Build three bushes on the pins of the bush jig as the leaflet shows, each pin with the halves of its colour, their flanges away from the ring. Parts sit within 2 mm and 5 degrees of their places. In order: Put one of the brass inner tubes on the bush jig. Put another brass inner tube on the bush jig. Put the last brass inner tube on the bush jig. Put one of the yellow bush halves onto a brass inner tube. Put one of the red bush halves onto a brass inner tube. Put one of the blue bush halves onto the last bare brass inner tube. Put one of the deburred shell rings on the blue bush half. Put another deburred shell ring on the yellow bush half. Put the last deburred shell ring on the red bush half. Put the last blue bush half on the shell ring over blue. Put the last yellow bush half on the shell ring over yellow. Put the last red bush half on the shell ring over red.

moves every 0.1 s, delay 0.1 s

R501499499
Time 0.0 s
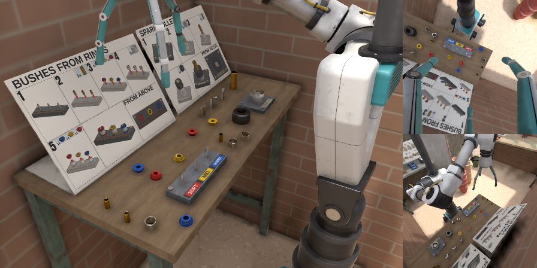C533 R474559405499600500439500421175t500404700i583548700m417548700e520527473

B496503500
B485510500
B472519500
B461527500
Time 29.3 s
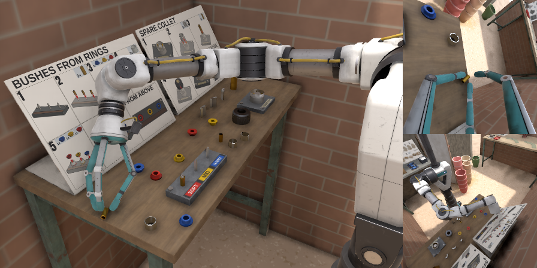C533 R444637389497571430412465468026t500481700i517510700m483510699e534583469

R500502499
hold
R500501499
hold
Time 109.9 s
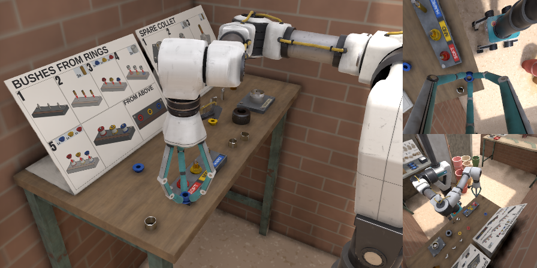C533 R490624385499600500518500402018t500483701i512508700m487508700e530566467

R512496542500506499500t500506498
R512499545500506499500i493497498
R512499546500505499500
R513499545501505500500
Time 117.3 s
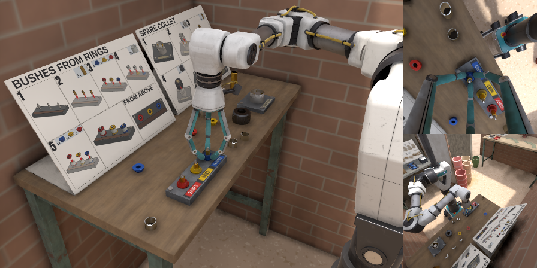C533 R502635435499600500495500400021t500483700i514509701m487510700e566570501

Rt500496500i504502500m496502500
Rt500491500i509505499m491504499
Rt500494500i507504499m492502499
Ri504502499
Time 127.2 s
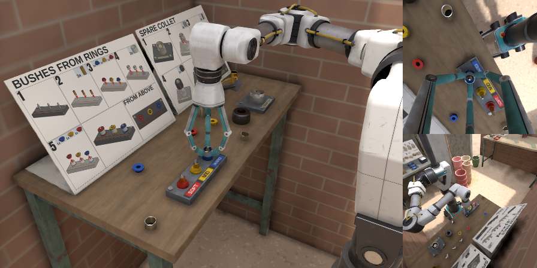C533 R502632435499600500496500400021t500482699i515508700m486508700e566569501

R501502498
R501502498
R500502498
R500502499
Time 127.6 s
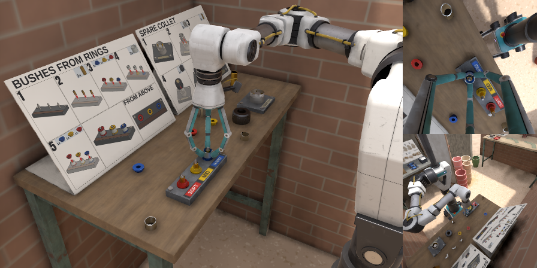C533 R502633435499600500496500400021t500482699i515508700m486508700e566569501

hold
R500501499
hold
hold
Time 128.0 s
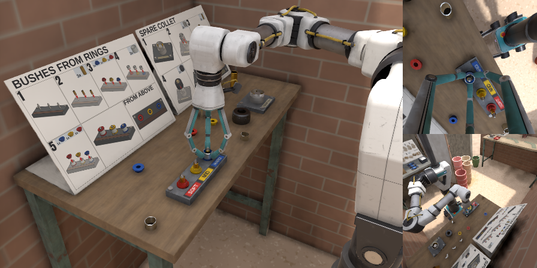C533 R502634435499600500496500400021t500482699i515508700m486508700e566570501

R500501499
hold
hold
hold
R501501499
hold
R501501498
R500499499
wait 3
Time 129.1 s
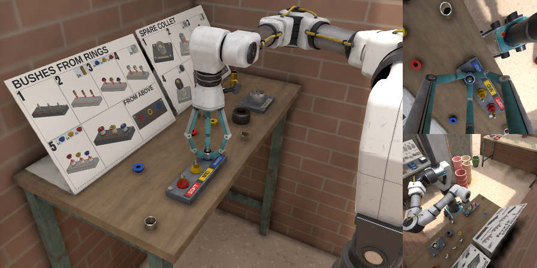C533 R502634435499600500496499400021t500482699i515509700m486508700e566570501

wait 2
Rt500500501i498499500m500499500
Rt500500501i499500500
Rt500500499i500500499m500501500
Rt500500499i501500500m500501500
Rt500498499i502501500m499501500
Rt500497500i502501500m498501500
Rt500495500i504502500m496502500
Rt500494500i506503499m493504499
Rt500497500
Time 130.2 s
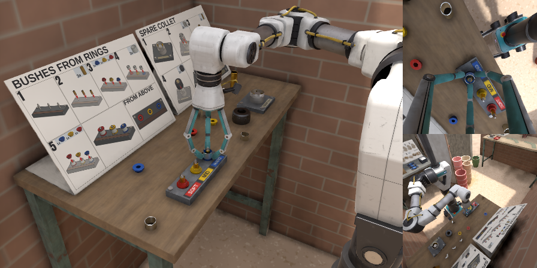C533 R502634435499600500496500400029t500478699i518510700m483510700e567570501

R500498498t500499501i502502500m496501500
R500496498t500500501m499500500
R500493498
R500489499
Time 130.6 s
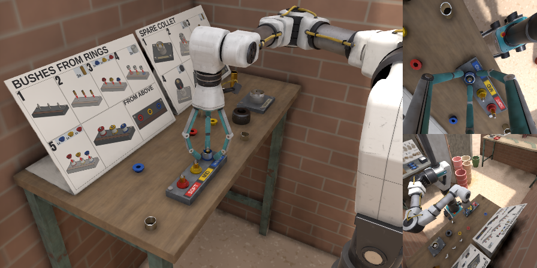C533 R502634435499600500496500400039t500475700i523513700m477513700e566570501

R501484499
R502480500
R507479505
R512481511
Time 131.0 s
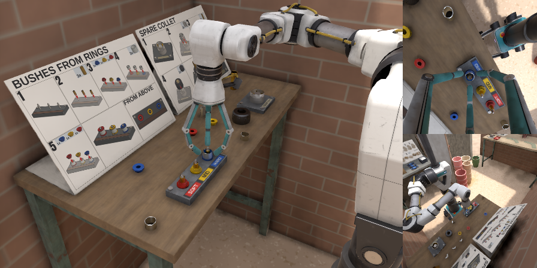C533 R502630435499600500496500400039t500474700i522513700m478513699e566567501

R518486518
R522491524
R526496527
R529499530
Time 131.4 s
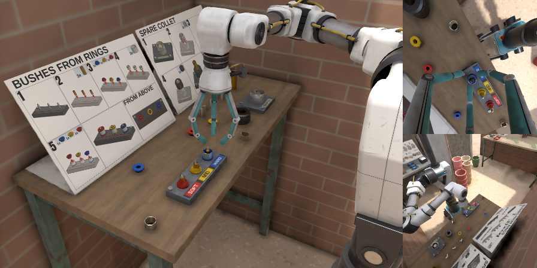C533 R507625441499600500496500400039t500474700i522513700m478513699e573565505

R531501531
R531500532
R530500531
R529500531e549499511
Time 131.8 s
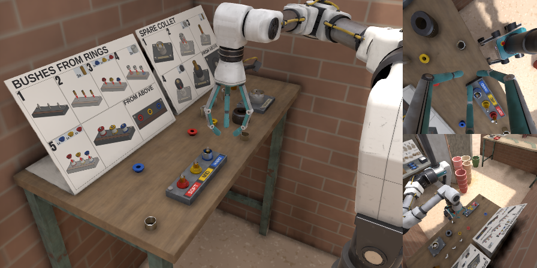C533 R517625451499600499496499400039t500474700i522513700m478513699e587566510

R528502530
R527505528
R523511523
R517519516
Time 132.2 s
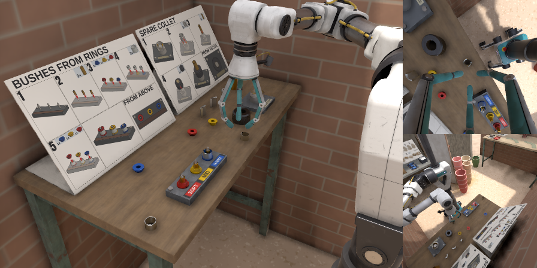C533 R527626461499600499496499400039t500474700i522513700m478513699e603566513

R510525508
R505526502
R502524499
R501520498
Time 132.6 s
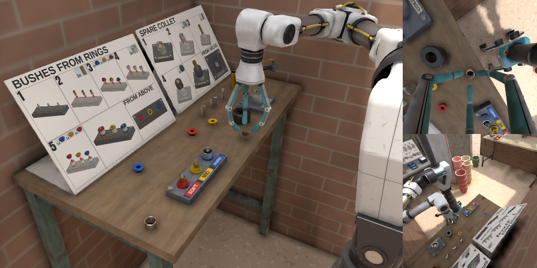C533 R531633466499600499496499400039t500474700i522513700m478513699e610570513

R501515498
R500510498
R500506498
hold
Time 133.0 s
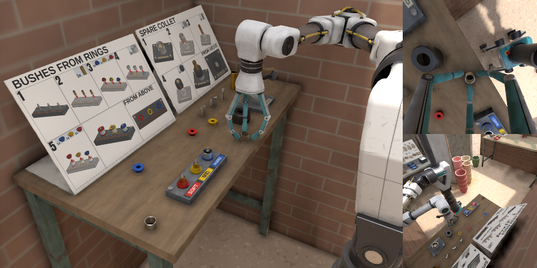C533 R532639466499600499496499400039t500474700i522513700m478513699e610573513

hold
hold
Rt500505500i496497500m503498501
hold
Rt500505500i496497500m504498501
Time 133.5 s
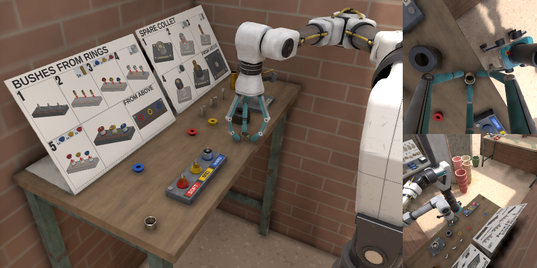C533 R531640466499600500496500400037t500476700i522513700m478513700e610574513

Rt500504500i495497500m505497500
Ri495497500m505497500
Rm505497499
Ri497498499m504498499
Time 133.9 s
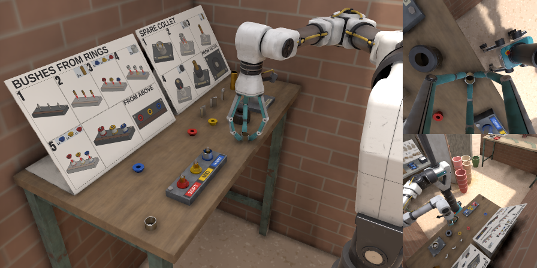C533 R531640466499600500496500400024t500482700i516509700m484509700e610574513

Rt500501499i496498498m506497498
Rt500502499i494497498m507497498
Ri493497498m507497498
Rt500504499i493498498m507497498
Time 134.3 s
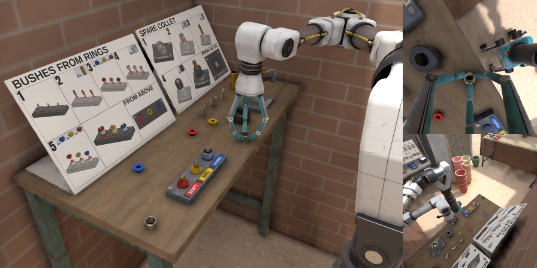C533 R531640466499600500496500400022t500481700i515508700m485508700e610574513

Rt500505499
hold
hold
R500497499
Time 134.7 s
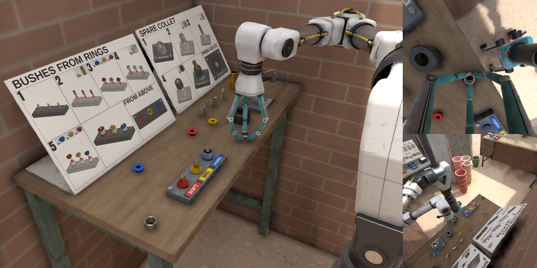C533 R531640466499600500496500400021t500482699i514508700m485509700e610574513

R500495499
R500491499
R500487498
R500482498
